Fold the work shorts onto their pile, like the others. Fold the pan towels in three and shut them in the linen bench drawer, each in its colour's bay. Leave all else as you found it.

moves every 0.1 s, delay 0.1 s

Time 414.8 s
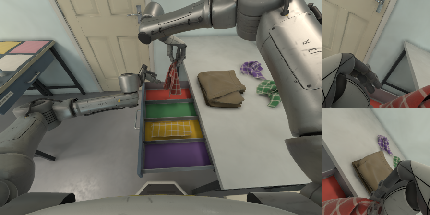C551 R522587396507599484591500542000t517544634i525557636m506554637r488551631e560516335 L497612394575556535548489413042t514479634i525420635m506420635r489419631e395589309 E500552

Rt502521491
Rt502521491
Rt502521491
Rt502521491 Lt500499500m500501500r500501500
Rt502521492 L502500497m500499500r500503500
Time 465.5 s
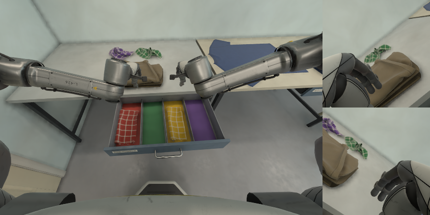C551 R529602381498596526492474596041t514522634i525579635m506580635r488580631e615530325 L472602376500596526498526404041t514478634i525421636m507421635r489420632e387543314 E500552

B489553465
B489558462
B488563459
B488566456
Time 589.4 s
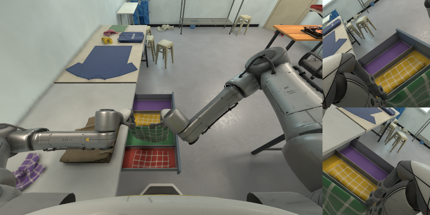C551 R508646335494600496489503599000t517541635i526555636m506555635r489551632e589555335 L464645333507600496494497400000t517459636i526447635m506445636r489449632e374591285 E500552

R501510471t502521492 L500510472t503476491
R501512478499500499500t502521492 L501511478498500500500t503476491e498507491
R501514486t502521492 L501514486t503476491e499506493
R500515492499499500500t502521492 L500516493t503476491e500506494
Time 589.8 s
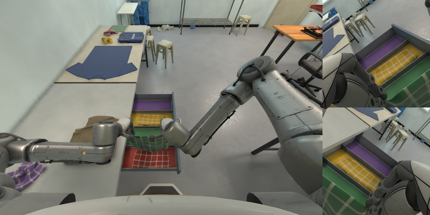C551 R508650324495600495489504599000t517541635i526555636m506555635r489551632e586562335 L464650323507600495494495400000t517459636i526447635m506445636r489449632e373595279 E500552

R501514497t502521492 L500516496t503476491
R502512498t502521492 L500513497t503476491
R502508498t502521492 L500507498t503476491
Rt502521492 Lt503476491
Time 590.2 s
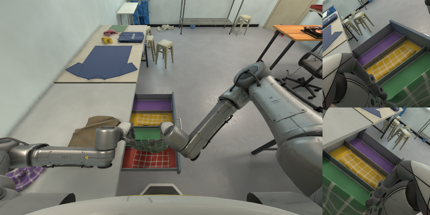C551 R508656323495600494488505599000t517541635i526555636m506555635r489551632e586567334 L464656321507600494494495400000t517459636i526447635m506445636r489449632e373598276 E500552

Rt502521492 Lt503476491
Rt502521492 Lt503476491
Rt502521492 Lt503476491
Rt502521492 Lt503476491
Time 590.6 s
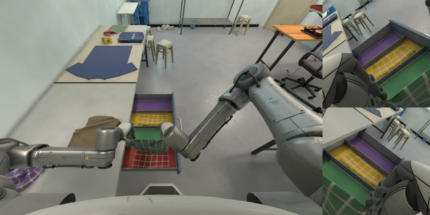C551 R508657323495600494488505599000t517541635i526555636m506555635r489551632e586568334 L464656321507600494494495400000t517459636i526447635m506445636r489449632e373598276 E500552

Rt502521492 Lt503476491
Rt502521492 Lt503476491
Rt502521492 L501500500t503476491
Rt502521492 Lt503476491
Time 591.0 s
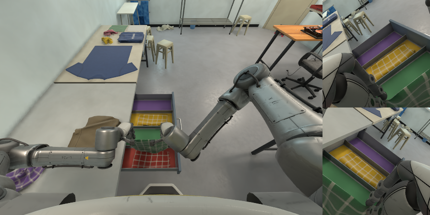C551 R508657323495600494488505599000t517541635i526555636m506555635r489551632e586568334 L464656321507600494494495400000t517459636i526447635m506445636r489449632e373598276 E500552

Rt502521492 L501500500t503476491
Rt502521492 Lt503476491
Rt502521492 Lt503476491
Rt502521492 Lt503476491
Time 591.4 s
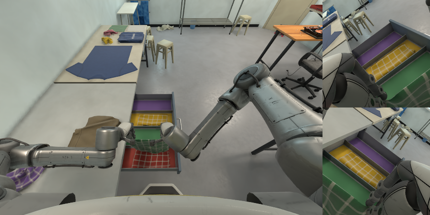C551 R508657323495600494488505599000t517541635i526555636m506555635r489551632e586568334 L464657322507600494494495400000t517459636i526447635m506445636r489449632e373599276 E500552

Rt502521492 Lt503476491
Rt502521492 Lt503476491
Rt502521492 Lt503476491
Rt502521492 Lt503476491
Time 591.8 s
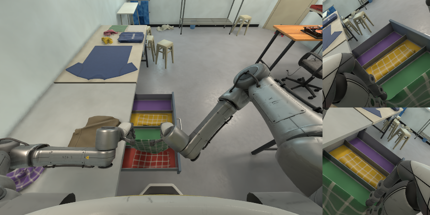C551 R508657323495600494488505599000t517541635i526555636m506555635r489551632e586568334 L464657322507600494494495400000t517459636i526447635m506445636r489449632e373599276 E500552

Rt502521492 Lt503476491
R500499500t502521492 L500499500t503476491
R500499503t502521492e498496501 L501499503t503476491
R500499507t502521492e499494501 L501500507501500500500t503476491
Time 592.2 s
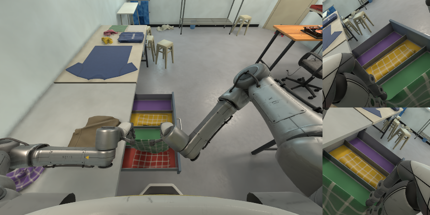C551 R508656323495600494488505599000t517541635i526555636m506555635r489551632e586568334 L464657322507600494494495400000t517459636i526447635m506445636r489449632e373599276 E500552

R501500510501500500500t502521492e501494501 L501501510t503476491
R501501513t502521492e502496500 L501501513502500500500t503476491
R501502516502500500500t502521492e502498500 L501502515t503476491
R501503518t502521492e501497500 L500503517502501500500t503476491
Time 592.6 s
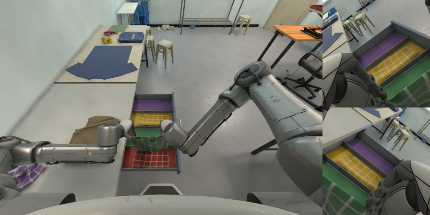C551 R508657328495600495489504599000t517541635i526555636m506555635r489551632e586566334 L464658327507600496494496400000t517459636i526447635m506445636r489449632e374598278 E500552

R501504518502500500500t502521492e501498500 L501503517502501500500t503476491
R501503517502501500500t502521492e501499500 L501503517502500500500t503476491
R500504516502501501500t502521492e501500500 L501505516502499500500t503476491
R500505517502500501500t502521492 L501505516503500500500t503476491
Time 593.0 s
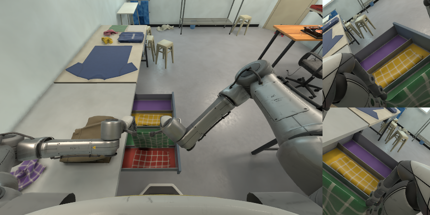C551 R508659336495600498489502599000t517541635i526555636m506555635r489551632e586565335 L464659335507600498493499400000t517459636i526447635m506445636r489449632e375598281 E500552

R501506516502500500500t502521492 L501505516t503476491
R501506516502500500500t502521492 L501507516502500500500t503476491
R501507516502500500500t502521492 L501508516502500500500t503476491
R501508516502500500500t502521492e498502500 L501508515502500500500t503476491e506502506
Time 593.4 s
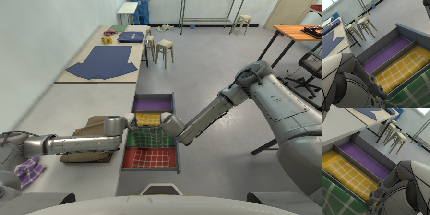C551 R507662344495600500489499599000t517541635i526555636m506555635r489551632e586566334 L464663343506600501493501400000t517459636i526447635m506445636r489449632e377599283 E500552

R501509515502500501500t502521492e497503500 L501509515502500500500t503476491e506502507
R501509515502500501500t502521492 L501509515502500500500t503476491e506503506
R501510514502500500500t502521492 L501509514502500500500t503476491e507504505
R501510514502500500500t502521492 L500509514502500500500t503476491
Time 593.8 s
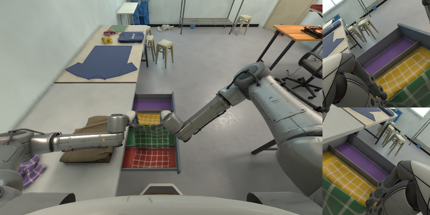C551 R507666351495600503489497599000t517541635i526555636m506555635r489551632e585567334 L464667350506600503493504400000t517459636i526447635m506445636r489449632e380600285 E500552

R502511514502500500500t502521492 L500510514502500500500t503476491
R502510514502500500500t502521492 L500510514502500500500t503476491
R501510513502500500500t502521492 L500510513503500500500t503476491
R500511512502500501500t502521492 L500511513t503476491
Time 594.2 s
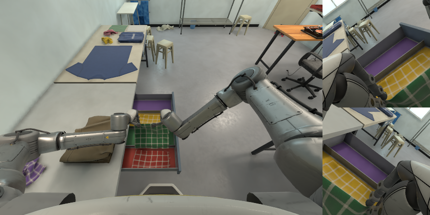C551 R507671358495600505489494599000t517541635i526555636m506555635r489551632e584571333 L464672356506600505493506400000t517459636i526447635m506445636r489449632e382602286 E500552

R500512512503500501500t502521492e495510498 L500513511503499500500t503476491
R501512511503500500500t502521492 L501512510t503476491
R501511509502500500500t502521492 L501512509502500500500t503476491
R501509507502500500500t502521492 L501510508502500500500t503476491
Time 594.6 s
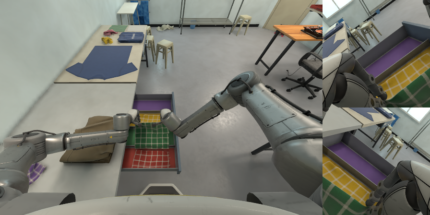C551 R507677363495600508489491599000t517541635i526555636m506555635r489551632e583575333 L464678362506599508494509401000t517459636i526447635m506445636r489449632e385606286 E500552

R501507505t502521492 L500507505502500500500t503476491
R501505503t502521492 L500504503t503476491
R500502501t502521492 Lt503476491
Rt502521492 Lt503476491
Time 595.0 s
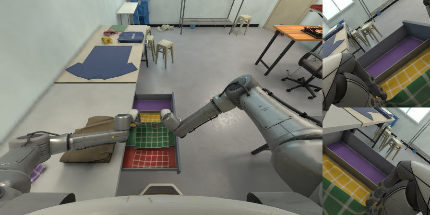C551 R507680365495599509489490599000t517541635i526555636m506555635r489551632e582578332 L464681364506599510494511401000t517459636i526447635m506445636r489449632e388608286 E500552

Rt502521492 Lt503476491
Rt502521492 Lt503476491
Rt502521492 Lt503476491
Rt502521492 Lt503476491
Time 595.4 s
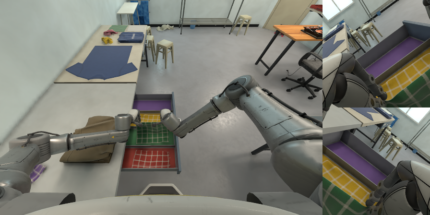C551 R507680365495599510489490599000t517541635i526555636m506555635r489551632e582578332 L464681364506599510494511401000t517459636i526447635m506445636r489449632e388608286 E500552

Rt502521492 Lt503476491
Rt502521492 Lt503476491
Rt502521492 Lt503476491
Rt502521492 Lt503476491
R501500499502500501500t502521492 L500501499501500500500t503476491
R500502499503500501500t502521492 L500503499502500500500t503476491
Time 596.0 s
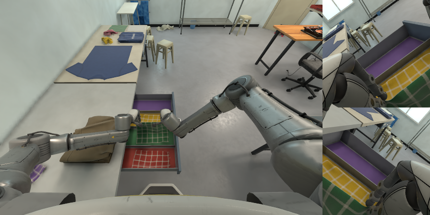C551 R507680366495599510489490599000t517541635i526555636m506555635r489551632e582578332 L464681364506599511494511401000t517459636i526447635m506445636r489449632e388608286 E500552

R500505498504500500500t502521492 L501505499504500500500t503476491e502505498
R500506498505500500500t502521492 L500506499505500500500t503476491e503507495
R500509498506500500500t502521492 L499508499506500500500t503476491e504511491
R500510498507500500500t502521492 L500508498507500500500t503476491
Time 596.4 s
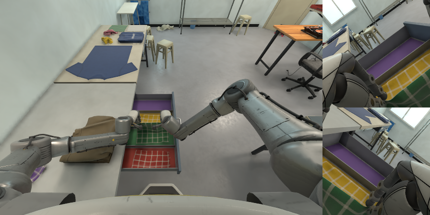C551 R507683366494599516489483598000t517541635i526555636m506555635r489551632e582582330 L463683364506599516494517402000t517459636i526447635m506445636r489449632e388610284 E500552

R500511498507500501500t502520492e494514495 L500510498507500500500t503476491
R501510498506500501500t502520492e495514494 L500510498507500500500t503476491
R501510498506500500500t502521492e497517492 L500510498506500500500t503476491
R500511498505500500500t502520492e499520490 L500510498505500500500t503476491
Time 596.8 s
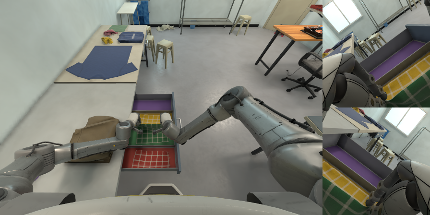C551 R507688366494597525489474596000t517541634i526555636m506555635r489551632e580588328 L463688364506596526493526404000t517459636i526447635m506445635r489449632e390616279 E500552

R500510498504500500500t502520492e502520489 L501510498504500500500t503476491
R501509497504500500500t502520492e502518490 L501509498504500500500t503476491
R502507498t502520492 L501506499503500500500t503476491
R501505499503500501500t502520492 L501504498502500500500t503476491
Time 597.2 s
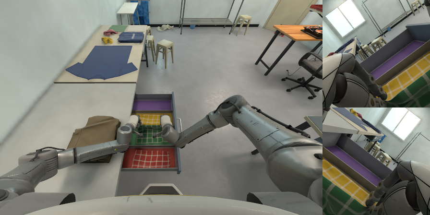C551 R507692365494595531489469594000t517541634i526555636m506555635r489551632e580596324 L463692364506595531493532405000t517459636i526447635m506445635r489449632e393619276 E500552

Rt502520492 L500502499t503476491
Rt502520492 Lt503476491
Rt502520492 Lt503476491
Rt502520492 Lt503476491
Rt502520492 Lt503476491
R501499499t502520492 Lt503476491
Rt502520492 Lt503476491
Rt502520492 Lt503476491
Rt502520492 Lt503476491
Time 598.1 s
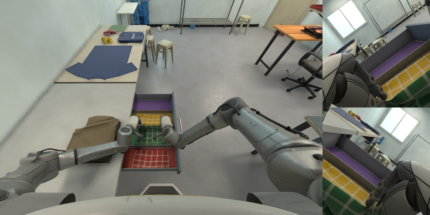C551 R507693365493594533490467594000t517541634i526555636m506555635r489551632e580598323 L463693364506594532493533406000t517459636i526447635m506445635r489449632e393621274 E500552

R501499498499500500500t502520492 L501500497t503476491
R501500496498500499500t502520492 L501501496499500501500t503476491
R501500494497500499500t502520492 L501501494497500502500t503476491
R501500492496500500500t502520492 L501501493496499502500t503476491
R501501491495500500500t502520492 L502502492496499503500t503476491
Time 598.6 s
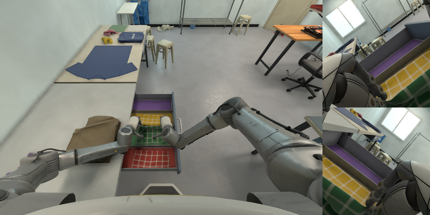C551 R507693364494595530489469595000t517541634i526555636m506555635r489551632e580597323 L463694363504595530493531405000t517459636i526447635m506445635r489449632e393621275 E500552

R501502490494500500500t502520492 L502503490495499503500t503476491
R501501490494500500500t502520492 L502502489495500502500t503476491
R502501490495500500500t502520492 L501502489495500501500t503476491
R501501489495500500500t502520492e500496502 L501501489494500500500t503476491
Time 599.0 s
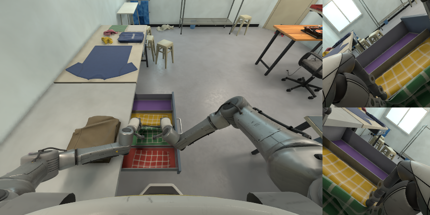C551 R507694360494597522489477597000t517541634i526555636m506555635r489551632e582597323 L464695359501597524493524403000t517459636i526447635m506445635r489449632e393620275 E500552

R501502489495500500500t502520492 L501501489494500500500t503476491
R500502489496500500500t502520492 L501501489496500500500t503476491
R501503489496500500500t502520492 L501502489497500500500t503476491
R501502489497500500500t502520492 L500503489497500501500t503476491e498498502
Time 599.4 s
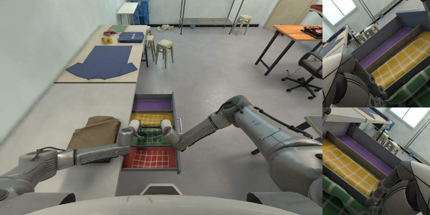C551 R507695355494599516489484598000t517541634i526555636m506555635r489551632e582596323 L464696354501599517493517402000t517459636i526447635m506445635r489449632e392619275 E500552

R501502489497500500500t502520492 L500503489497500501500t503476491e499498502
R501503488497500500500t502520492 L500503490497500500500t503476491e499499500
R501504489497500500500t502520492 L500504490497500500500t503476491e499500498
R500504490497500500500t502520492 L500505490498500500500t503476491e500500498
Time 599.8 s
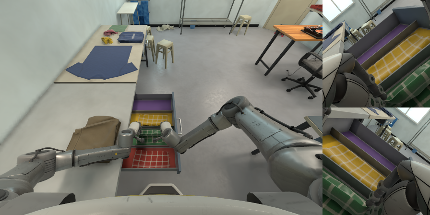C551 R508697351495599511489488599000t517541634i526555636m506555635r489551632e583597323 L464698350501599512493512401000t517459636i526447635m506445635r489449632e391619275 E500552

R500504491t502520492 L500505490498500500500t503476491e499500499
R500505491498500500500t502520492 L500505490497500500500t503476491
R501506491497500500500t502520492 L500505491497500500500t503476491
R501505492497500500500t502520492 L500504492497500500500t503476491
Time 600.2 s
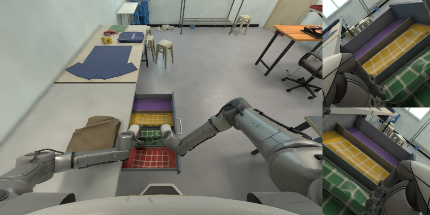C551 R508699347495600508489492599000t517541634i526555636m506555635r489551632e583598322 L464700346501600508493508401000t517459636i526447635m506445635r489449632e391619274 E500552

R501505493497500500500t502520492 L500504493497500500500t503476491
R500504495t502520492 L501503495t503476491
R500502497499500500500t502520492 L501503496499500500500t503476491
Rt502520492 Lt503476491
